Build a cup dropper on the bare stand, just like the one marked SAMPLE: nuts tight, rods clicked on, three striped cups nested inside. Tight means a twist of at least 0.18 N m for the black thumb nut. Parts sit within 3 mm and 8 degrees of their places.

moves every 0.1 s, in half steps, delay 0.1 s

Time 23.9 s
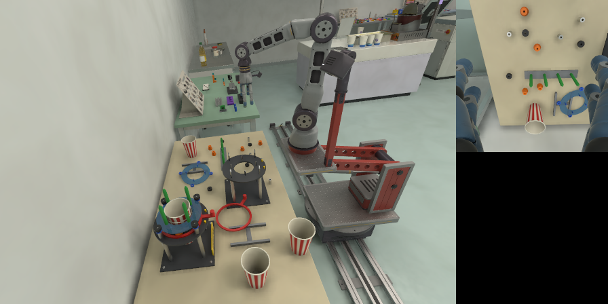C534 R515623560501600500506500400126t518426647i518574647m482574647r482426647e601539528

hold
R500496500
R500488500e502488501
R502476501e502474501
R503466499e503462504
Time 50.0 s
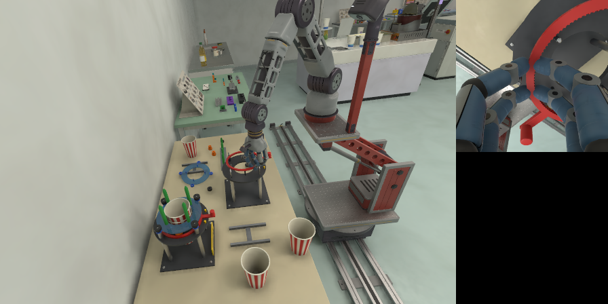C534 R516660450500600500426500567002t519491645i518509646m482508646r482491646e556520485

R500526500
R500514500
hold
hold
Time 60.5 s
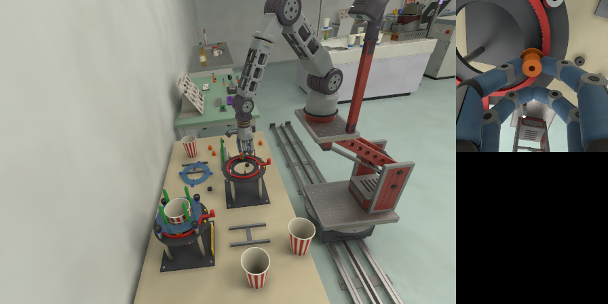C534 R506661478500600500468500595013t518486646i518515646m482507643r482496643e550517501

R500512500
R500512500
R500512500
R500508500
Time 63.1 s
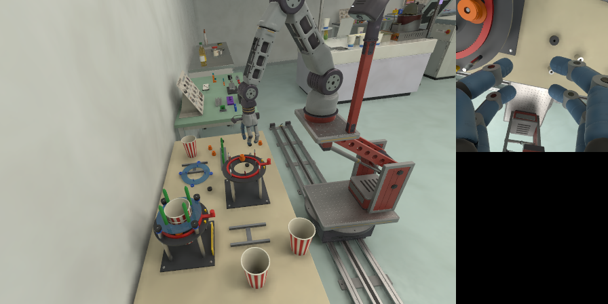C534 R515656505500600499468501595040t518472646i518528646m482528647r482472646e555508517

R537554607
R537554607
R536552609
R534552608503500499500
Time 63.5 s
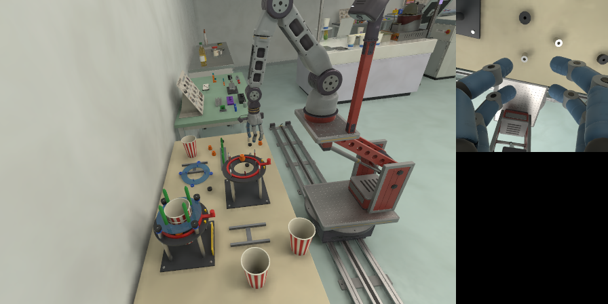C534 R523667527500600499468501595041t518472646i518528646m482528647r482472646e547513529

R535552606
R537552607
R536552609
R534552608
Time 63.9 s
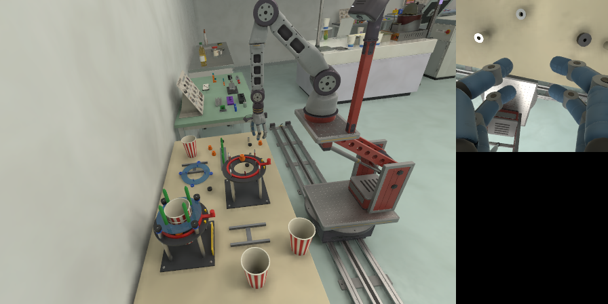C534 R531678549501600500469500595041t518472646i518528646m482528647r482472646e538521547

R530548606
R528544589
R525540566
R514534537
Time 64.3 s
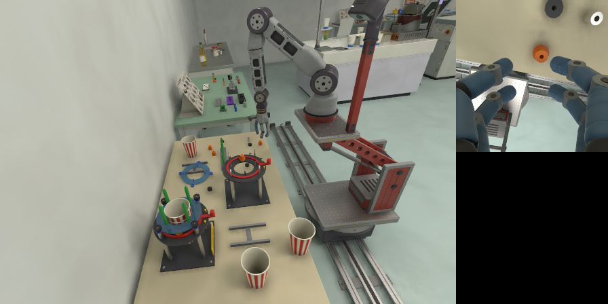C534 R538688567500600499468501595041t518472646i518528646m482528647r482472646e536530568

R505528516
R501518503
hold
hold
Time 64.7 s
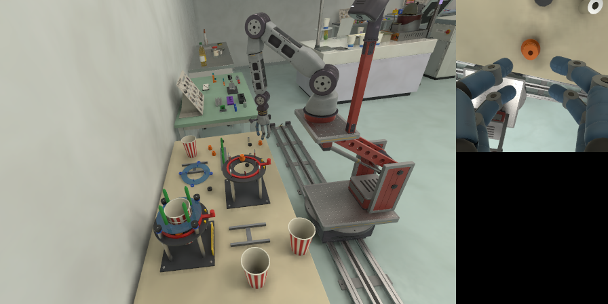C534 R538692569500600500469500595041t518472646i518528646m482528647r482472646e534534571

hold
R498526495t500503500i500497500m500496500r500503500
R497550494t500507500i500493500m500493500r500507500
R497554494t500509500i500490500m500490500r500510500
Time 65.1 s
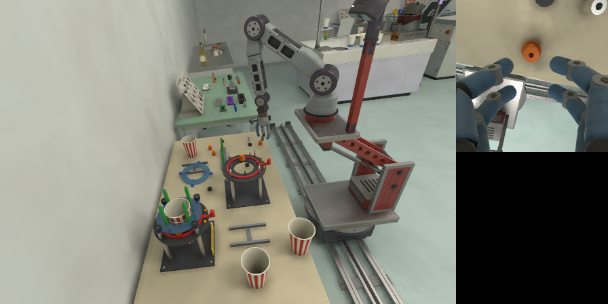C534 R538697568501600500468500595035t518475646i518525646m482525647r482475646e530540572

R499540497t500510500i500489500m500489500r500511500
R500524500t500511500i500489500m500488500r500511500
Rt500502499i500497499m500496499r500503499
Rt500506497i500490496m500490496r500509496
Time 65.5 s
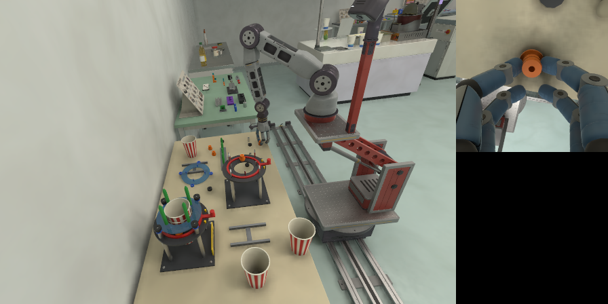C534 R538702568500600500468500595016t518484647i518516647m482513647r482486646e527546573

Rt500512494i500481491m500484492r500516492
Rt500515494i500478490m500482491r500519491
Rr500513494
Rt500515494i500478490m500488494r500512495
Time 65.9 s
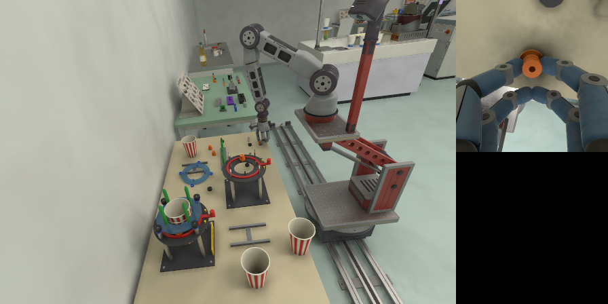C534 R538702568500600500469500595014t518485645i518515646m482505642r482494642e527546573

hold
R500496500
R499476497
R497456489502502501500
R485440457
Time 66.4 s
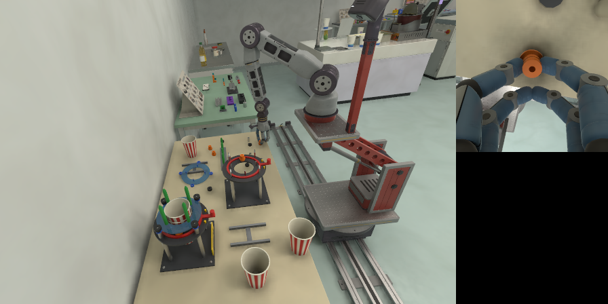C534 R538699568500600500469500595013t518486646i518515646m482505643r482494643e529541571

R472434423500502500500
R468432400498502499500
R473436396498504499500
R479438394
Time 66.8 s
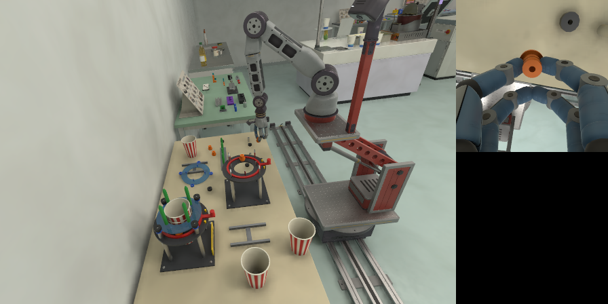C534 R532686552500600500470500596013t518486646i518515646m482505643r482494643e533527548

R482436392500504500500
R482434392
R479434394500504500500
R474434394
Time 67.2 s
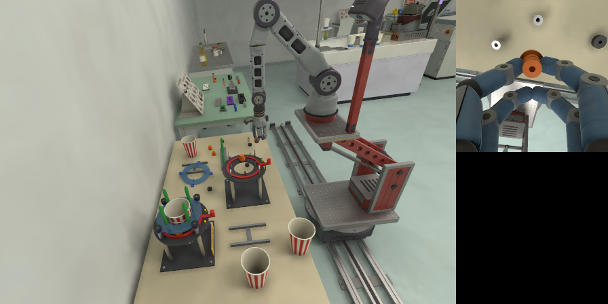C534 R528673530500600500473500596013t518486646i518515646m482505643r482494643e544515528

R475436392500504500500
R477436393
R479436394498504499500
R477436393
